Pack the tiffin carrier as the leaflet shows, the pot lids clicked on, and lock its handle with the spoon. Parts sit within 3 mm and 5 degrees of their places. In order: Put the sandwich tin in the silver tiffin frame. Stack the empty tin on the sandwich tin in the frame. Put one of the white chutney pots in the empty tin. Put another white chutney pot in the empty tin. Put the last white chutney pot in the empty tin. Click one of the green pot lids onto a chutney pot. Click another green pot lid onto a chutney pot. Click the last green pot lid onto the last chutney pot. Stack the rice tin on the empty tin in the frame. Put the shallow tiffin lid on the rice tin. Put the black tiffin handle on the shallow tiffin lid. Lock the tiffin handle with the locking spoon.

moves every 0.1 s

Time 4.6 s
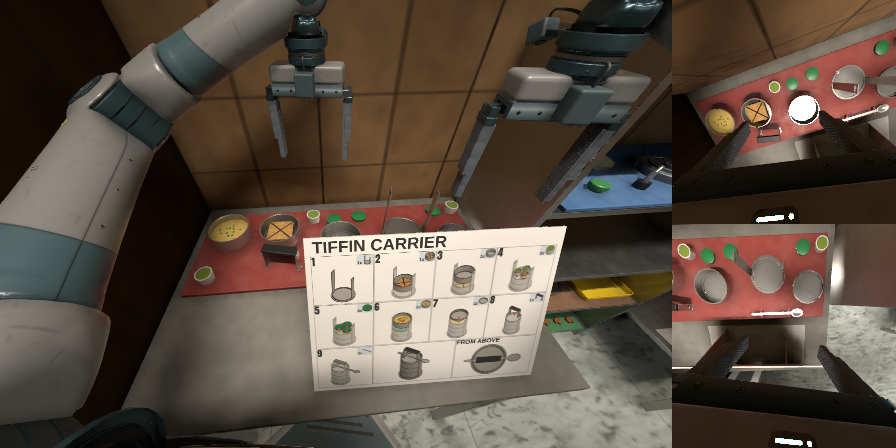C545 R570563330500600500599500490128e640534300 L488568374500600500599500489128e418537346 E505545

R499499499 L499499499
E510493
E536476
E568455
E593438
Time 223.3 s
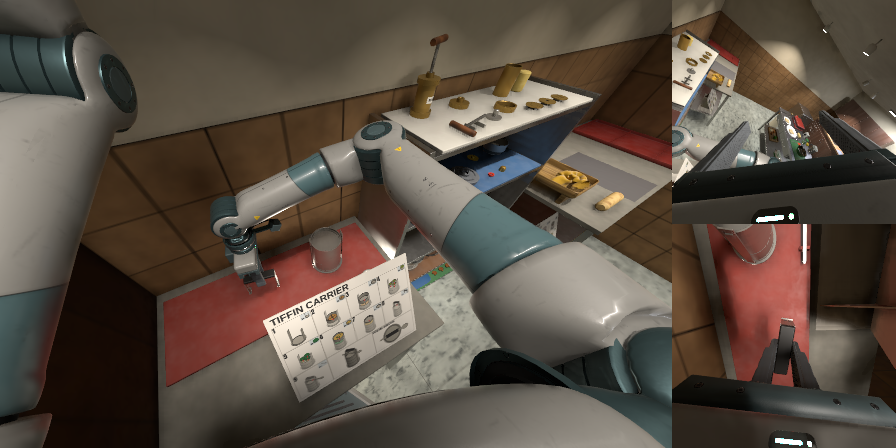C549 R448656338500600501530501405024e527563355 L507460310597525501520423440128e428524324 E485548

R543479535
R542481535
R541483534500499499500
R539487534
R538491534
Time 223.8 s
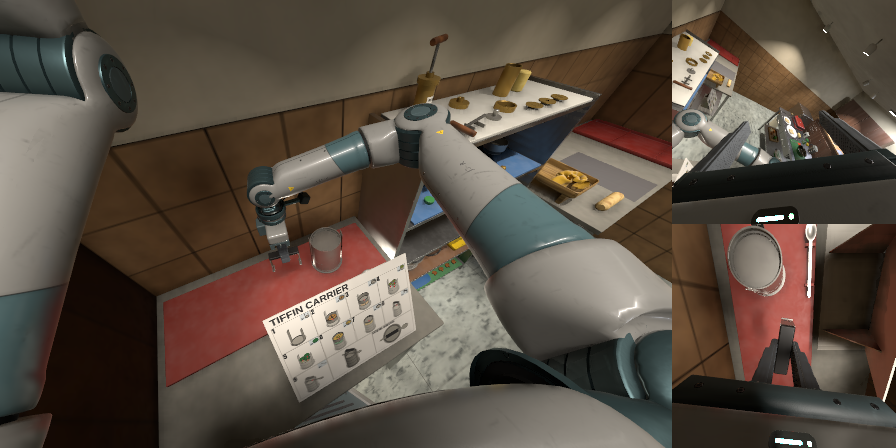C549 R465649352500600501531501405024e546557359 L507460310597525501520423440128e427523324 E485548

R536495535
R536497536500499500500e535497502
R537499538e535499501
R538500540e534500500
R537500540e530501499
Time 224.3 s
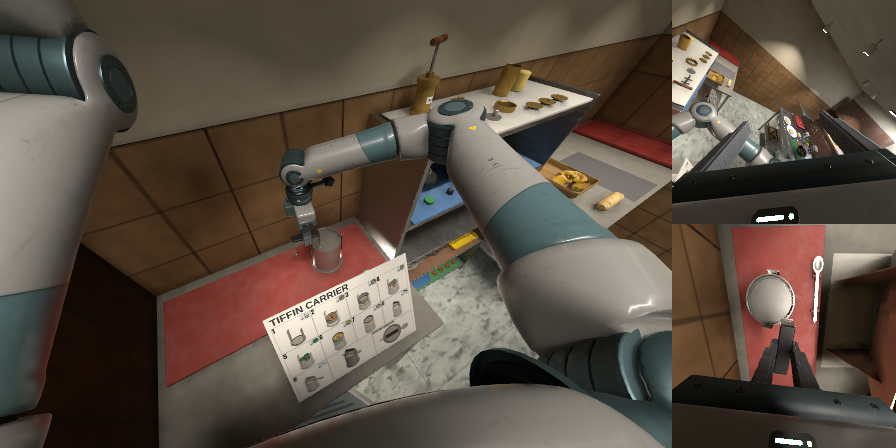C549 R480648368500600500532500405024e562556360 L507460310597525501520423440128e427524324 E485548

R535500538e526501499
R529501532
R523505524
R515511515
R509517509
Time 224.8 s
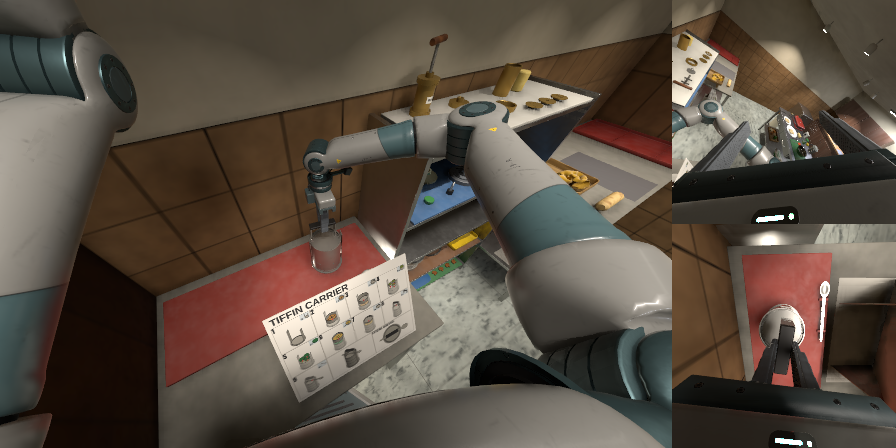C549 R492650381500600500532500405024e570557359 L507460310597525501520423440128e427524323 E485548

R504514504
hold
hold
hold
hold
hold
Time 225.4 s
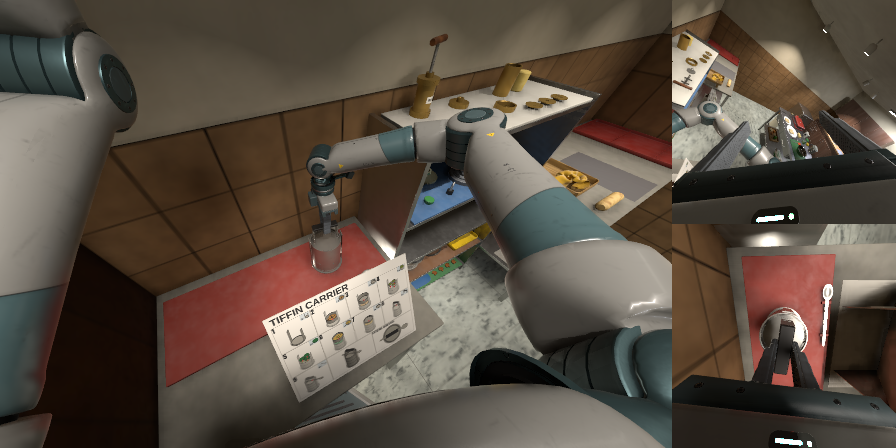C549 R493654382500600500532500405024e571559359 L507460310597525501520423440128e427524323 E485548

hold
hold
hold
R499499498
R498499498
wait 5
R500500499
R499501499
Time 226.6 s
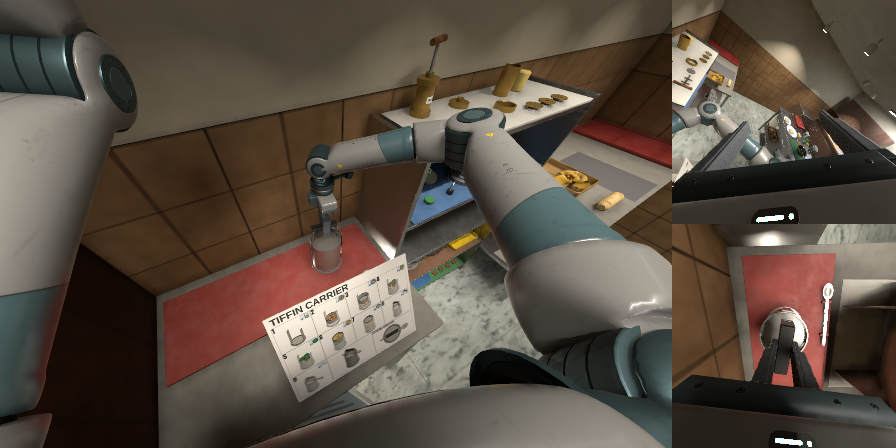C549 R493654382500600500532500405024e570559359 L507460310597525501520423440128e427524323 E485548

R499502499
R499502499
R500502499
R500502499
R500502498
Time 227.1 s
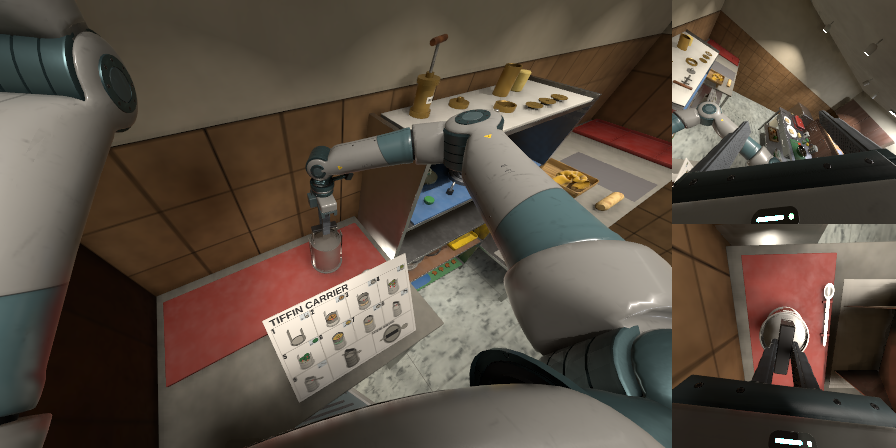C549 R493655382500600500532500405024e570560359 L507460310597525501520423440128e427524323 E485548

R500503498
R500503498
R500503498
R500503499
R499503499
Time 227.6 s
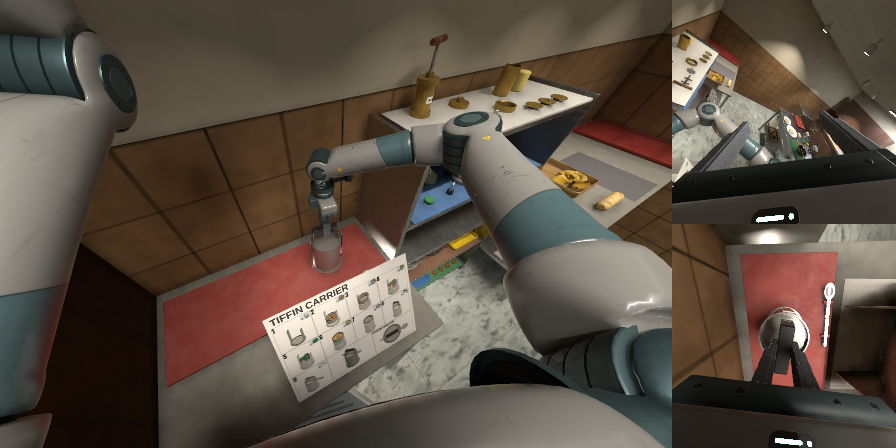C549 R493657382500600501532500405024e570561359 L507460310597525501520423440128e427524323 E485548

R499503499
R499503499
R500502498
R500502498
R500499498
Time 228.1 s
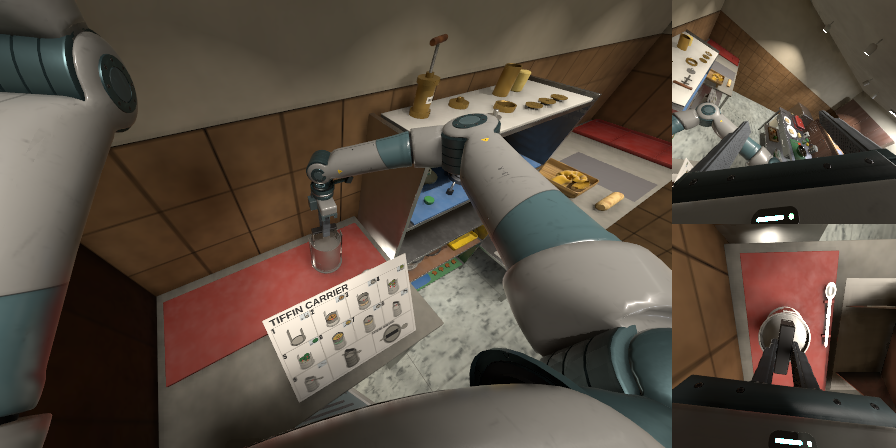C549 R493658383500600501532501405024e570562359 L507460310597525501520423440128e427524324 E485548

hold
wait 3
R500499499
hold
R501498499
R502498499
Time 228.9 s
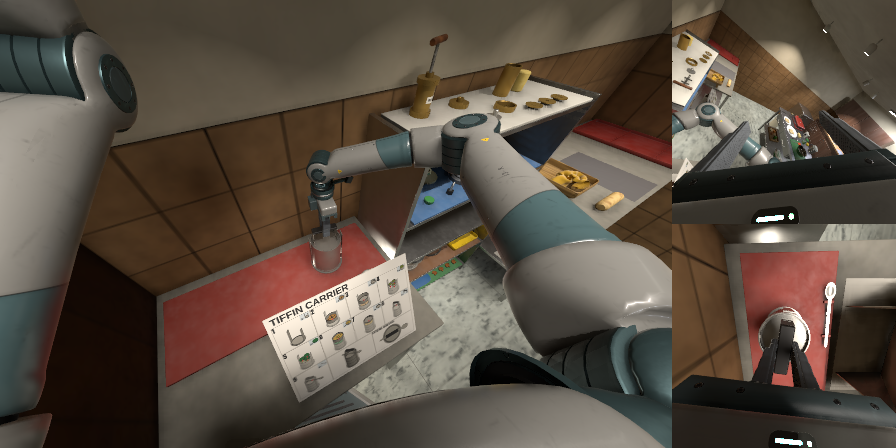C549 R493658382500600500532500405024e570562359 L507460310597525501520423440128e427524324 E485548

hold
hold
R500499498
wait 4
R500500499
hold
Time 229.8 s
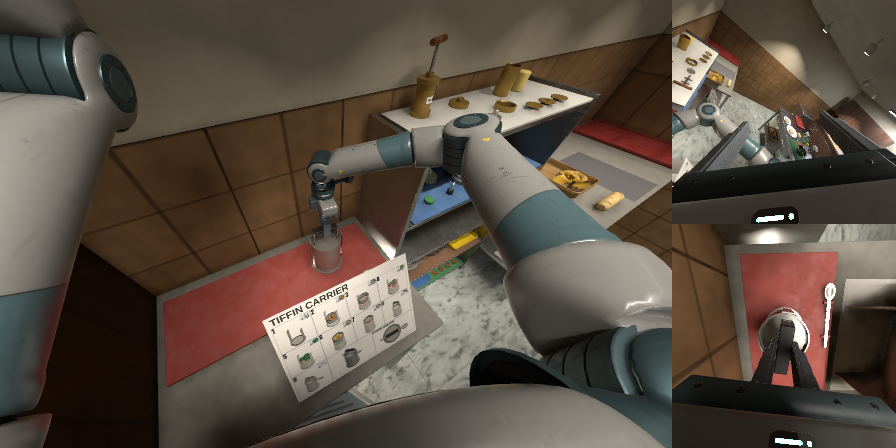C549 R493658382500600500532500405024e570562359 L507460310597525501520423440128e427524323 E485548

R500501499
hold
R499501498
R499501498
R499502499
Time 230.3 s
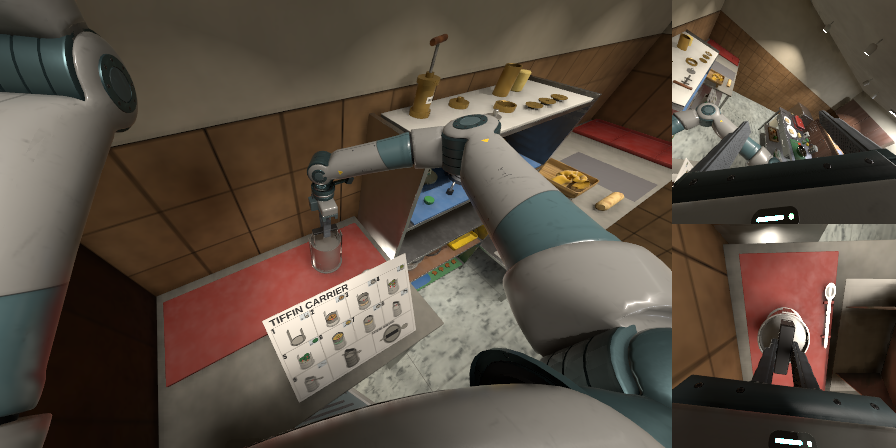C549 R493659382500600500532500405024e570563359 L507460310597525501520423440128e427524323 E485548

R500501499
R500501499
R500502499
R500499499
hold
hold
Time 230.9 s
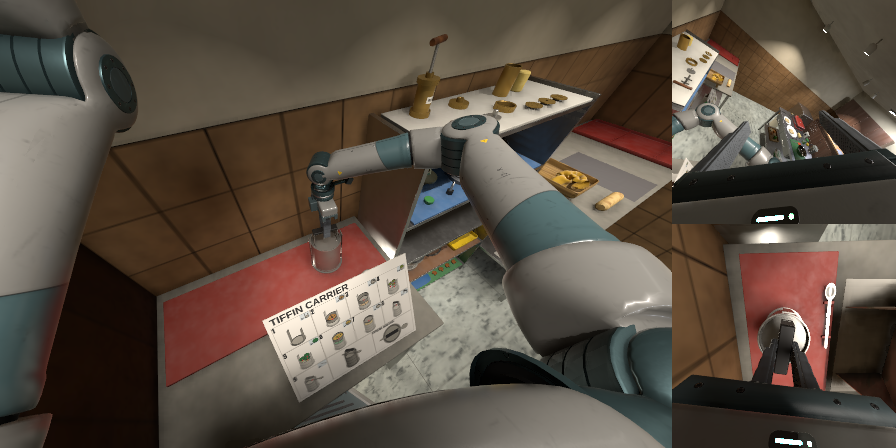C549 R493659383501600501532500405024e570563359 L507460310597525501520423440128e427524324 E485548

hold
hold
hold
R500499499500500500520
hold
hold
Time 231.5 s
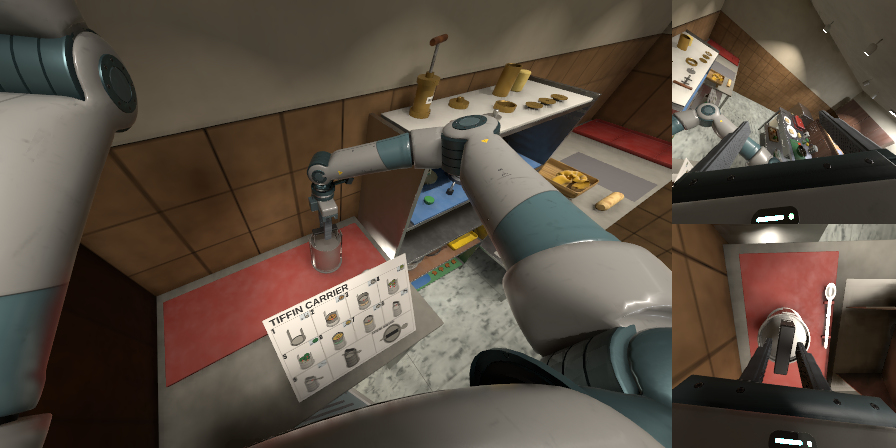C549 R493659383501600500532500405044e570563359 L507460310597525501520423440128e427524324 E485548

hold
R500488498
R500477499
R500468499
R499468498
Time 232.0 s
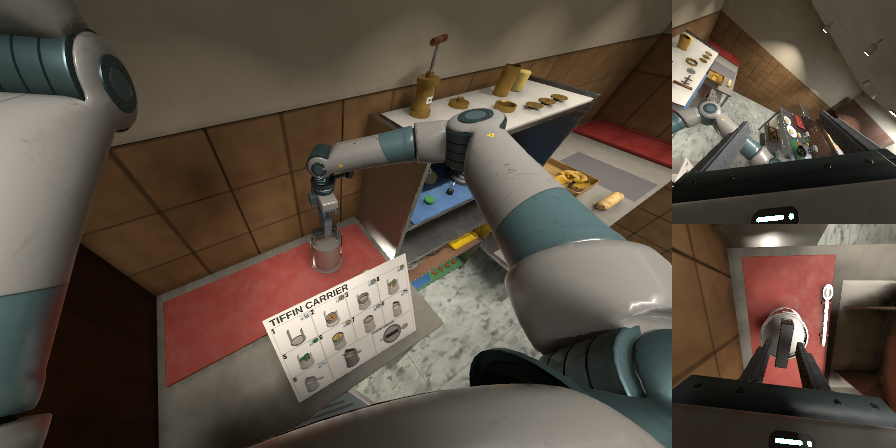C549 R493654382500600500532500405044e571560359 L507460310597525501520423440128e427523323 E485548

R499476498
hold
hold
hold
hold
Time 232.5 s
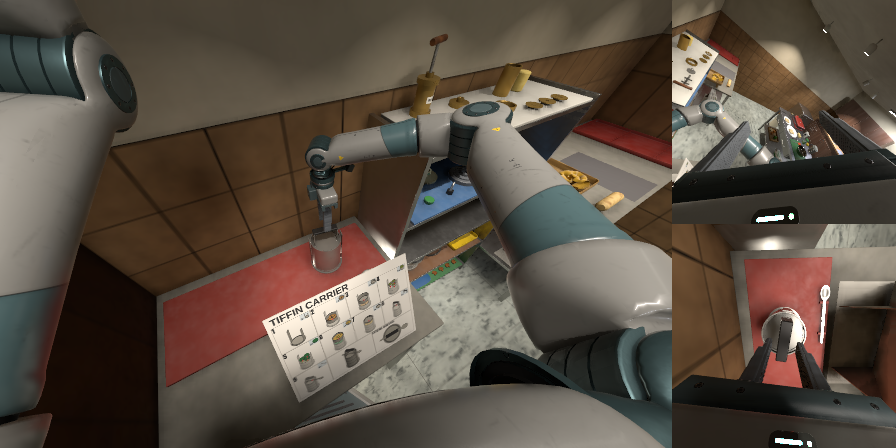C549 R493648382500600500532500405044e572557359 L507460310597525501520423440128e427524323 E485548

hold
hold
R511500493501499499494
R524501488501498497500
R539503481502497495494
R548506476503496493500
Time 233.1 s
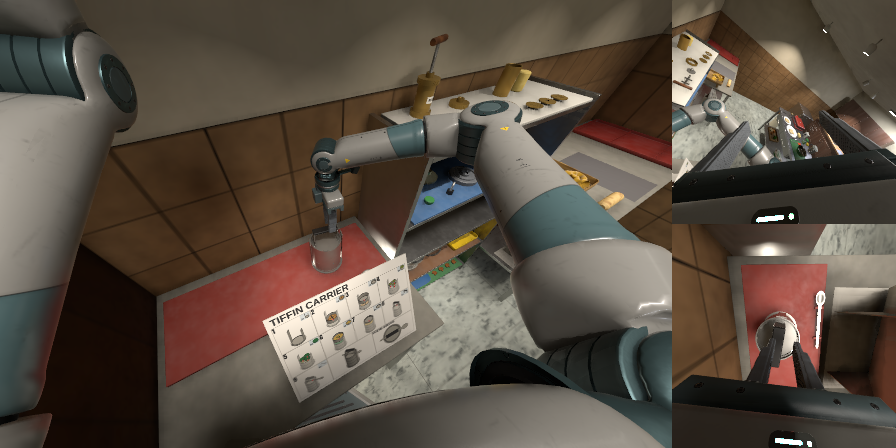C549 R499649380503600502534500406032e577556358 L507460310597525501520423440128e428523323 E485548

R550510474503496493494
R547513474503496492500e526500494
R539516475503496492500e517501496
R531520476503495491500
R523525477504495491500
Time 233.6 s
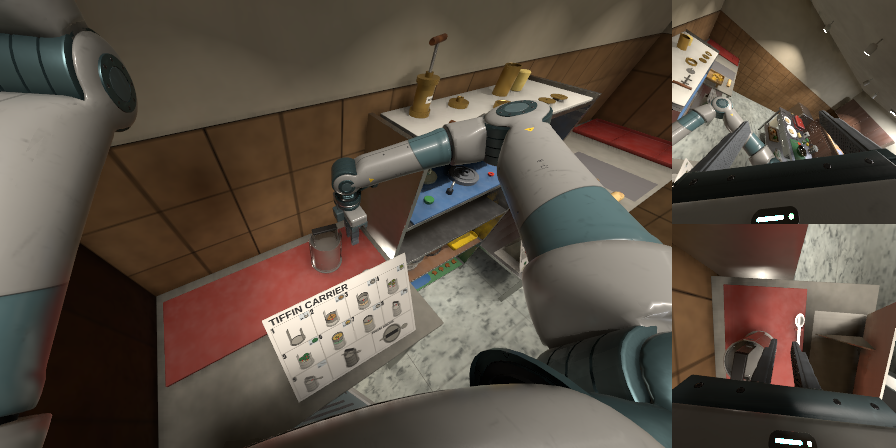C549 R517654370513599507539501408026e587555356 L507460310597525501520423440128e427523324 E485548

R517531478504496490500
R514539479504496489500
R512546480504496489500
R509550484504496490500
R507550488504496492500
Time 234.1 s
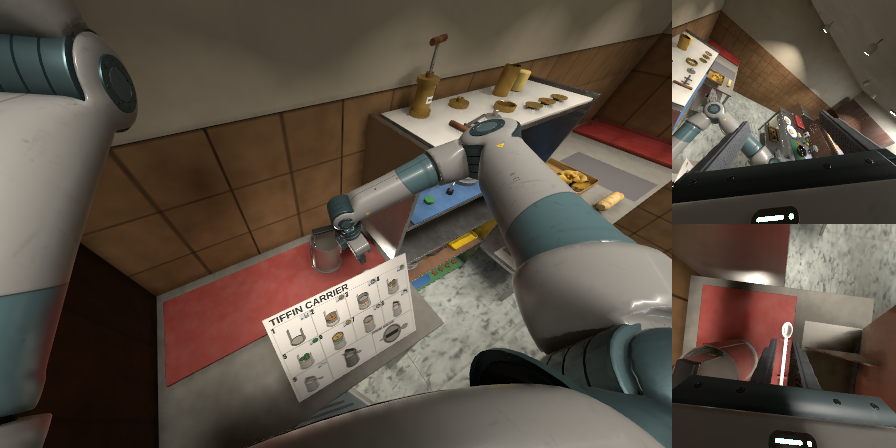C549 R524671362527595514545500411026e580565357 L507460310597525501520423440128e427524324 E485548

R504550492504497494500e473534500
R501548495503499496500
R500541496502499497500
R500532497
R499519499
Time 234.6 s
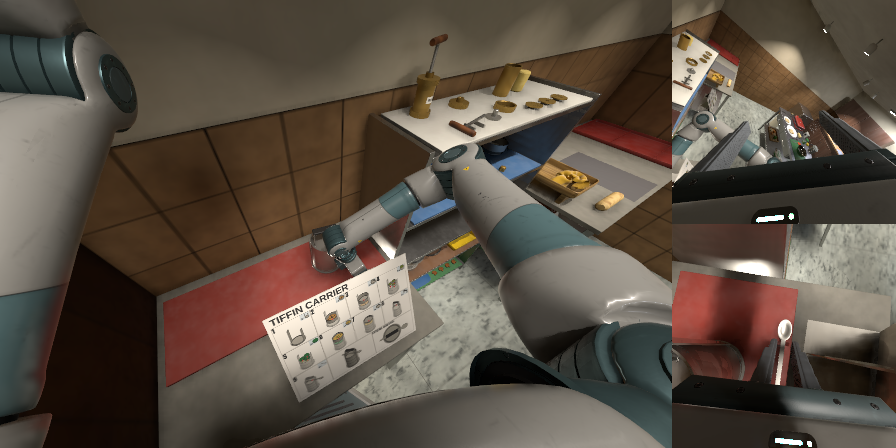C549 R525689360533593518547500412026e571578357 L507460310597525501520423440128e427524324 E485548

hold
R500502499
hold
hold
hold
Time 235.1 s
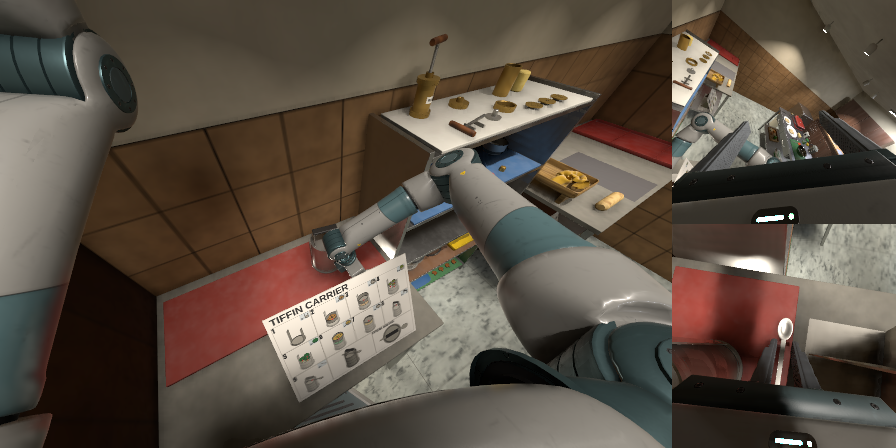C549 R525693360533593518548500412026e571580356 L507460310597525501520423440128e427524324 E485548

R499499499
R499501499
R499503499
R500505499
R500506499
R500506499
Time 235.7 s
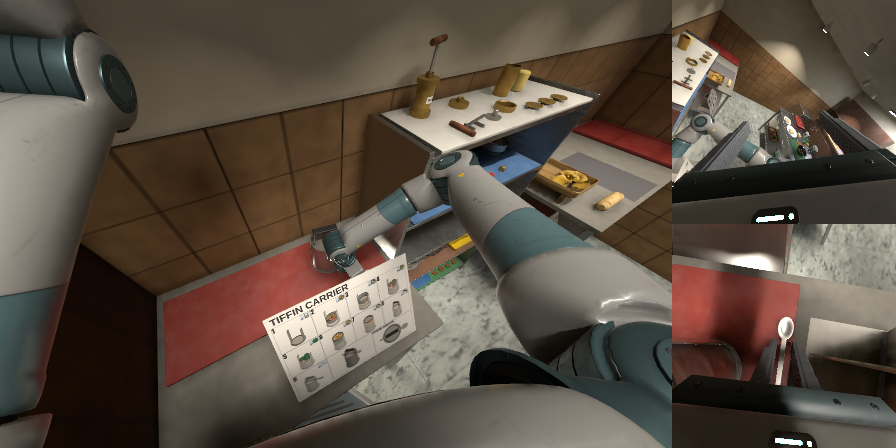C549 R525694360533593518548500412026e570581356 L507460310597525501520423440128e427524324 E485548

R500506499
R500506499
R500506499
R500507499
R500507499
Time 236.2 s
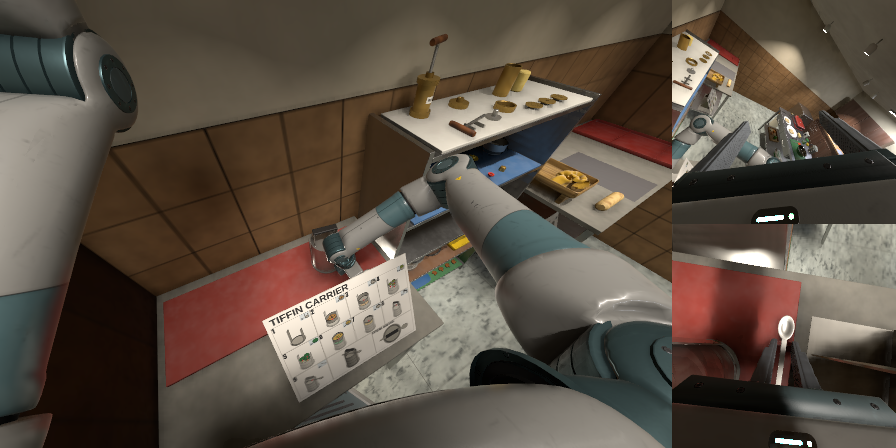C549 R525698360533593518548500412026e570583356 L507460310597525501520423440128e427524324 E485548

R500506499
R499506499
R499505499
hold
R500499499
hold
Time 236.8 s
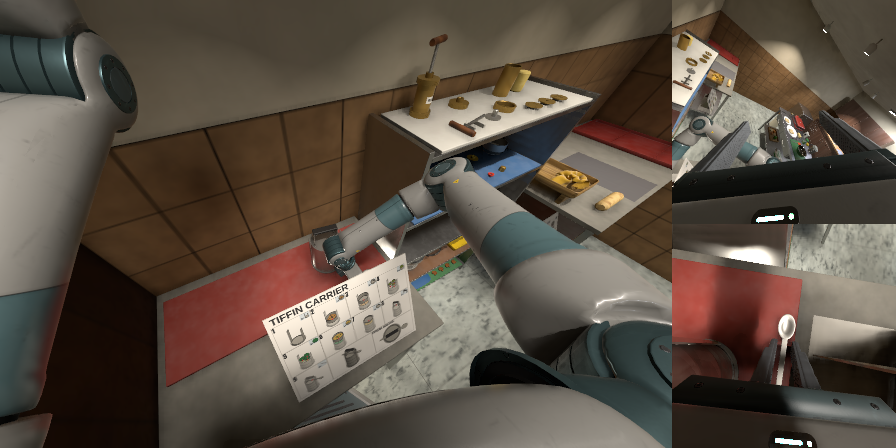C548 R525700360533593518548500412026e569585356 L507460310597525501520423440128e427524324 E485548

hold
hold
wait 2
R500499499500500500474
hold
hold
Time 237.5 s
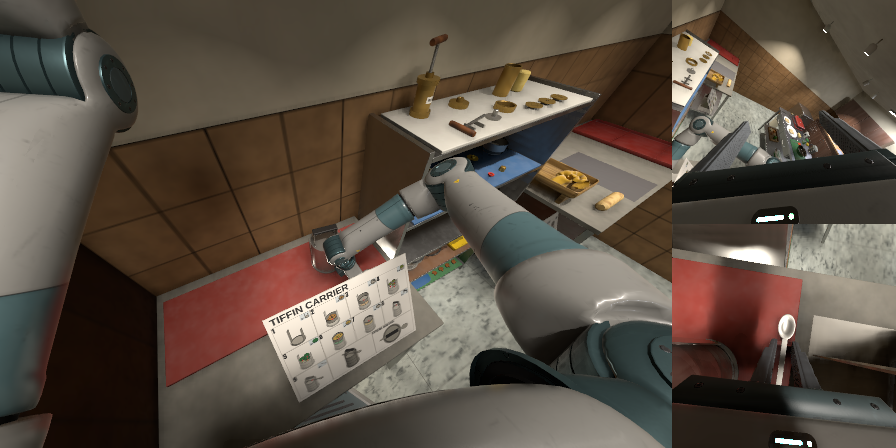C549 R525700360533593518548500412026e569585355 L507460310597525501520423440128e427524324 E485548

hold
hold
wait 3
R500495499
R500491499
R500485499
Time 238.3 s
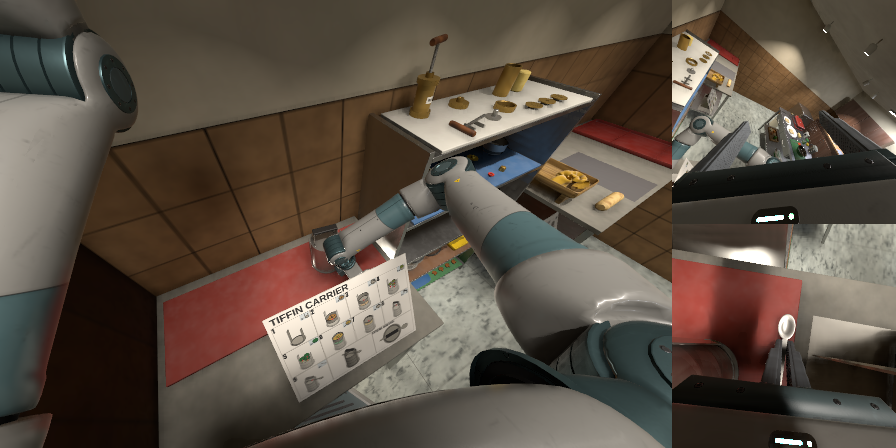C549 R525699360533593518548500412009e570584355 L507460310597525501520423440128e427524324 E485548

R499481499
R499477499
R500477499
R500480499
R500485499
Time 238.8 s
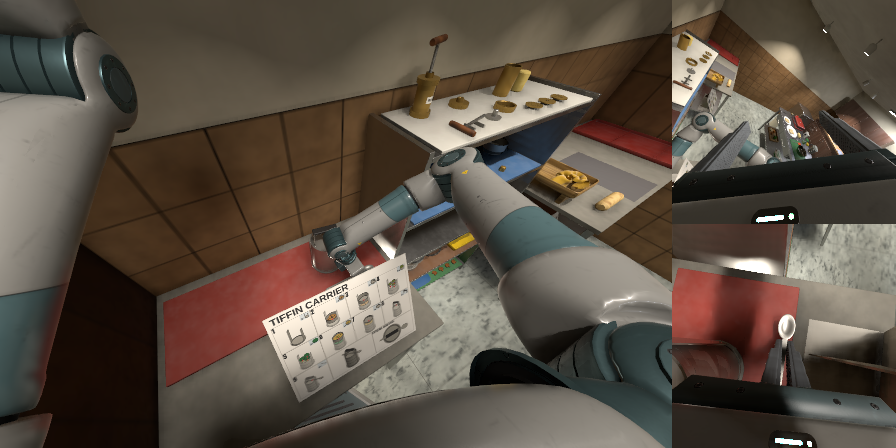C549 R525691360533593518548500412009e572579357 L507460310597525501520423440128e427524324 E485548

R500491499
R500495499
hold
hold
hold
R504492500500501500500
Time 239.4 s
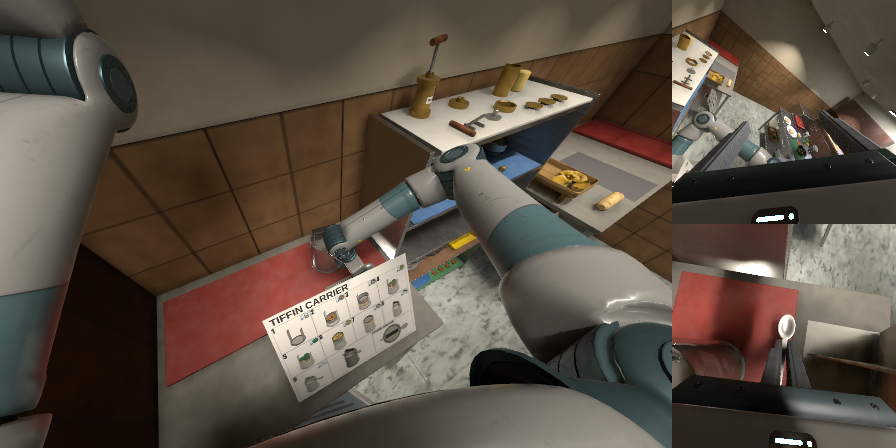C549 R525689360533593518548500412009e572578357 L507460310597525501520423440128e427524324 E485548

R508485502
R514476504500502500500
R519472507500503500500
R521470509500504500500
R522470511500504500500
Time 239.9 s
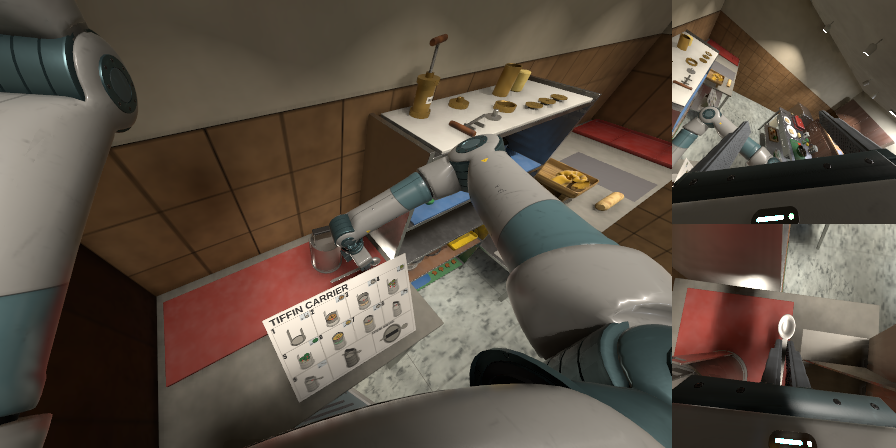C549 R531680363533593517545500411009e580571357 L507460310597525501520423440128e427524324 E485548

R522473512500505499500
R522476515500507499500e521481497
R523479520500509499500e518481497
R524480525500511500500
R522482527500513500500
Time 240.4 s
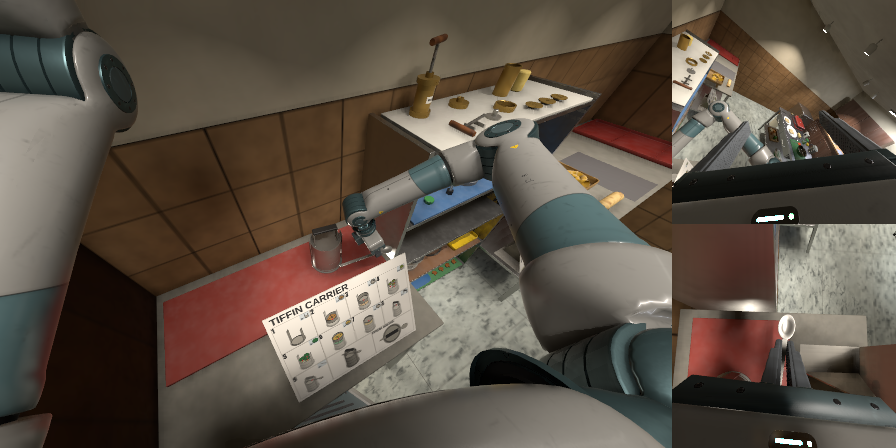C549 R539671369535593514537500407009e589563355 L507460310597525501520423440128e427524324 E485548

R520484526500514500500
R515488523500514499500
R511492519501514499500
R507496513501512499500
R503498508501509500500
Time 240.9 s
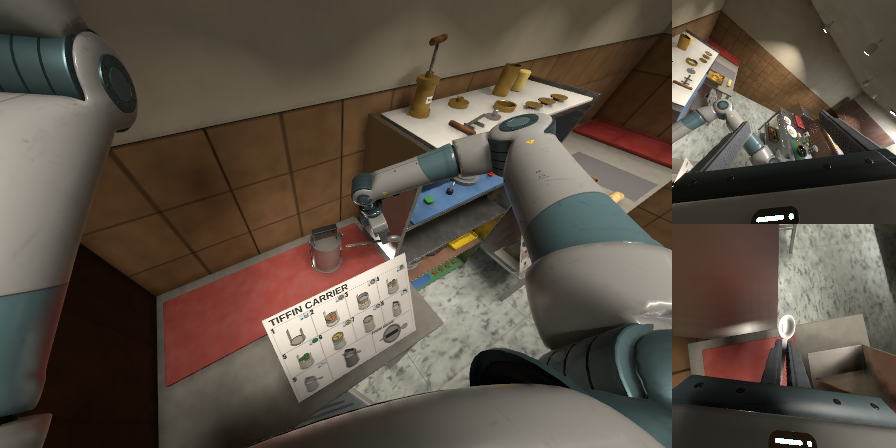C549 R547666379537593506516500401009e592561354 L507460310597525501520423440128e427524324 E485548

R501499504
hold
hold
hold
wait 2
R499499499500501500500
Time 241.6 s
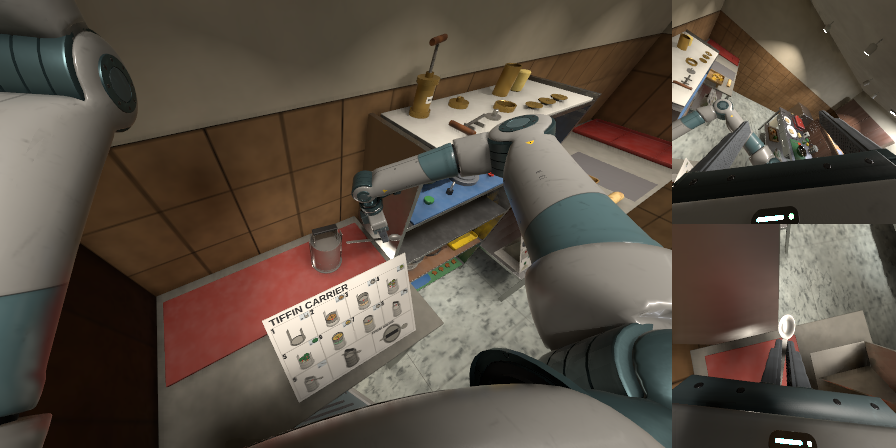C549 R548666381537593505512500401009e592561354 L507460310597525501520423440128e427523324 E485548

R498499500
R498499502500502500500
R497499504500503500500
R497499505500504500500
R496499506500504500500
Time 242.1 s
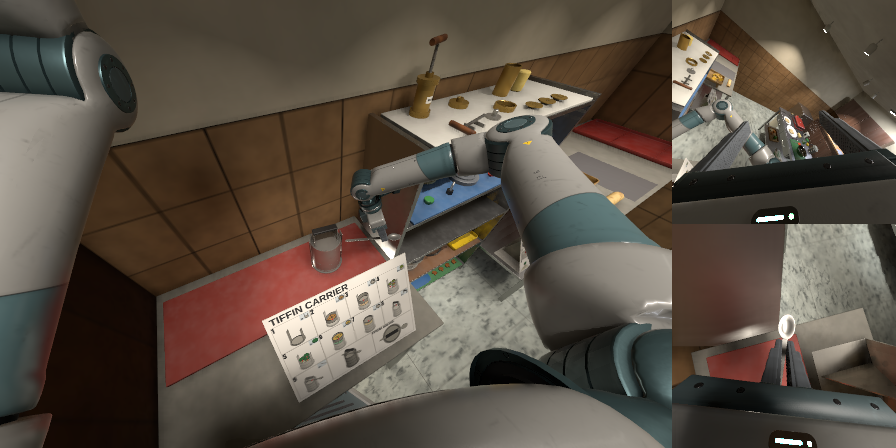C549 R547666382537593503509500400009e591561354 L507460310597525501520423440128e427523324 E485548

R497499505500504500500
R496498505500503500500
R497498505500503500500
R496498505501503500500
R497499506501504500500
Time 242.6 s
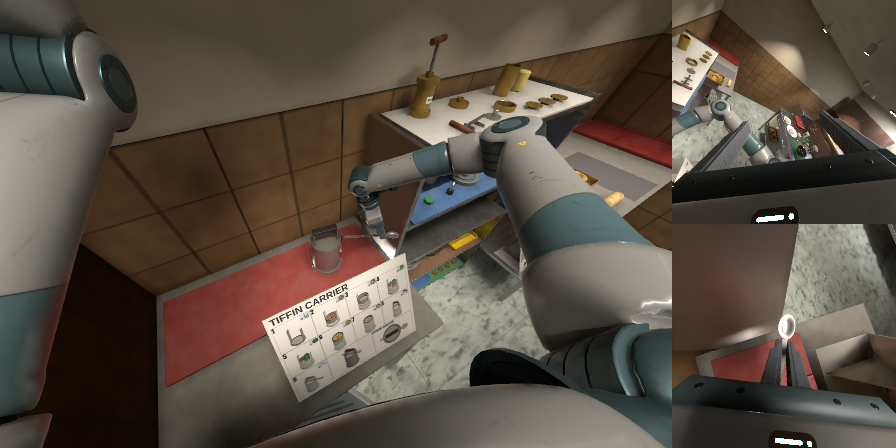C549 R546666385537593501503500400009e589562355 L507460310597525501520423440128e427523323 E485548

R497499505
R497499504500503500500
hold
R498498500
hold
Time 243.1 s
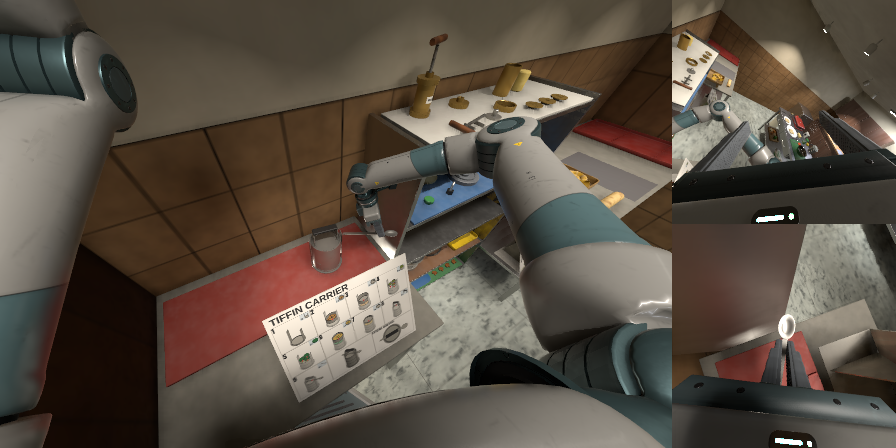C549 R545666387537593500500500400009e588562355 L507460310597525501520423440128e427523323 E485548

hold
R499499499
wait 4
R499498499
R498498499
R496498500500499500500
R495498500500498500500
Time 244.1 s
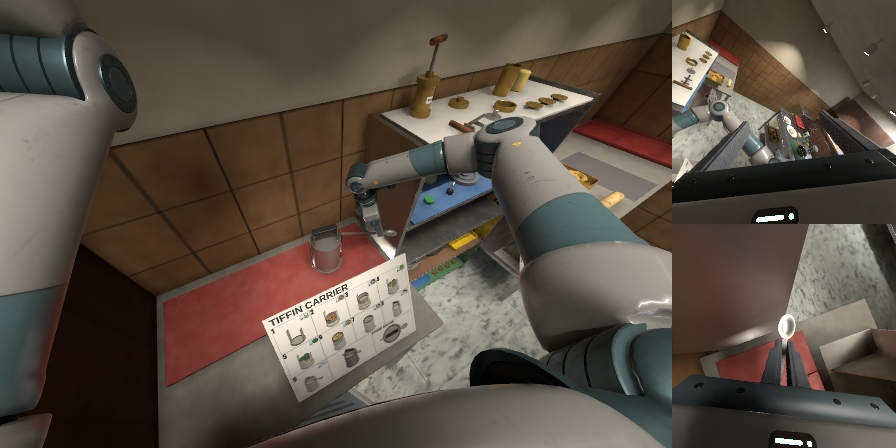C549 R544666387537593500500500400009e587562355 L507460310597525501520423440128e427523323 E485548

R494499500
R494499501500498500500
R494499501500497500500
R495499502
R495499502501497500500
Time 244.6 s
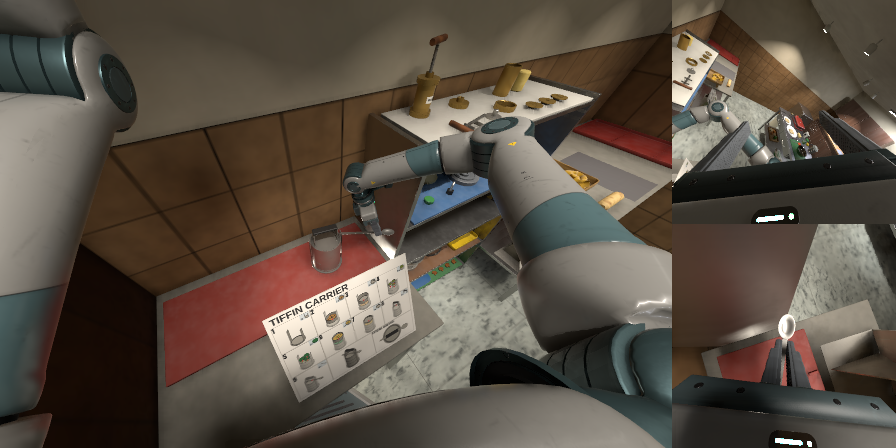C549 R542666388537593501504500400009e585563356 L507460310597525501520423440128e427523323 E485548

R496499503501496500500
R496498503500496500500
R496498503500495500500
R496498504500495500500
R496499504500495500500
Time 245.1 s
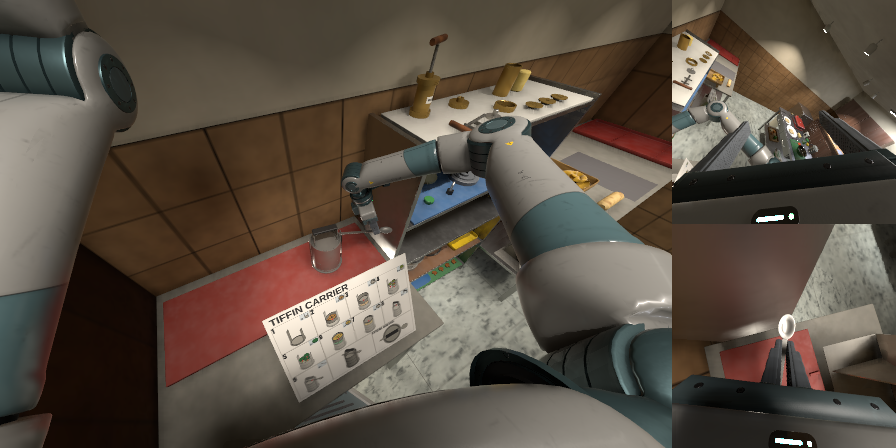C549 R541666390537593504510500401009e584563356 L507460310597525501520423440128e427523323 E485548

R496499504500496500500
R496499504500496500500
R496499504501495500500
R497499503501495500500
R496499503500495500500
